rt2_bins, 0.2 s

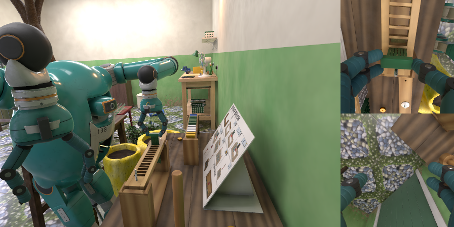R 310 -462 293, 0 0 -100, 68 74 0, 84, tips 0 -51 145, 12 50 147, -12 50 147. L 353 3 208, 3 0 -100, -100 -6 -3, 38, tips 0 27 145, 12 -28 147, -12 -27 147. Base. Camera 589 -726 504, -21 94 -28, 98 20 -6

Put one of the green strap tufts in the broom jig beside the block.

0 128 128 128 128 128 128 85 128 128 128 128 128 128 128 128 128 128 128 113 128 128 128 209 128 128 128 128 128 128 128 128 128 128 128 128
